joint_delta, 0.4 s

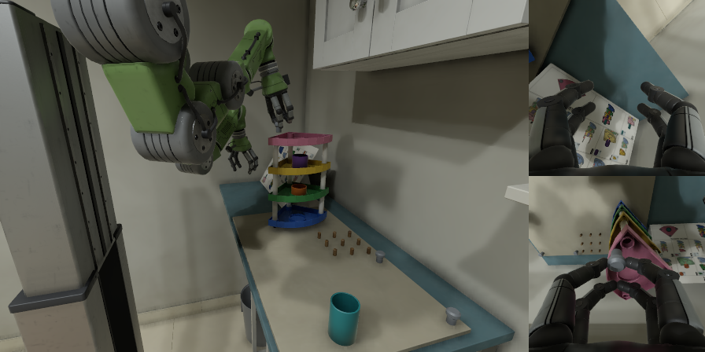R joints -57 25 80 19 102 150 78, 431 220 398, 31 -2 -95, 2 100 -1, 20, tips 18 -18 146, 18 18 146, -18 6 142, -18 -6 143. L joints 51 -6 37 91 126 143 25, 357 528 167, 16 14 -98, -66 75 0, 66, tips 18 41 147, 18 -41 147, -18 -41 147, -18 41 147. Torso joints 847. Base. Camera 147 -586 478, 25 92 -29, 96 -26 0

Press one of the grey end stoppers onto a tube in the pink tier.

R485513447531519477533485t500512496i500483494m500496498r500504498 L500500500500500501500500t500500500i500500500m500500500r500500500 B500500500
